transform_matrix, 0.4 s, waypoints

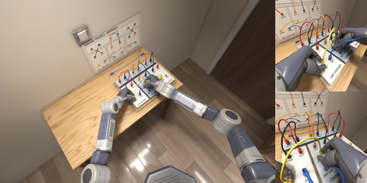R 746 -38 62, 25 50 -83, 90 -43 2, 0, tips 16 41 123, 16 60 126, 7 45 63, -10 43 56, -22 42 51. L 685 59 64, -8 -56 -82, -99 12 2, 0, tips 18 -38 123, 16 -58 126, 7 -45 63, -10 -43 56, -22 -41 51. Base. Camera 272 141 957, 44 -12 -89, -32 -95 -3
right matrix: 0.345 0.905 0.249 0.746 0.756 -0.426 0.498 -0.038 0.557 0.016 -0.831 0.062; gripper: 0.000; thumb: 0.016 0.041 0.123; index: 0.016 0.060 0.126; middle: 0.007 0.045 0.063; ring: -0.010 0.043 0.056; little: -0.022 0.042 0.051
left matrix: -0.091 -0.992 -0.085 0.685 -0.818 0.123 -0.562 0.059 0.568 0.018 -0.823 0.064; gripper: 0.000; thumb: 0.018 -0.038 0.123; index: 0.016 -0.058 0.126; middle: 0.007 -0.045 0.063; ring: -0.010 -0.043 0.056; little: -0.022 -0.041 0.051
base: 0.000 0.000 0.000

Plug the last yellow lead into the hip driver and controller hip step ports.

right matrix: 0.345 0.905 0.248 0.747 0.756 -0.425 0.498 -0.038 0.556 0.016 -0.831 0.064; gripper: 0.006; thumb: 0.015 0.030 0.124; index: 0.015 0.063 0.125; middle: 0.007 0.044 0.070; ring: -0.010 0.040 0.066; little: -0.021 0.039 0.059
left matrix: -0.088 -0.992 -0.085 0.686 -0.819 0.121 -0.561 0.059 0.567 0.021 -0.824 0.063; gripper: 0.003; thumb: 0.018 -0.034 0.123; index: 0.016 -0.062 0.126; little: -0.021 -0.041 0.051
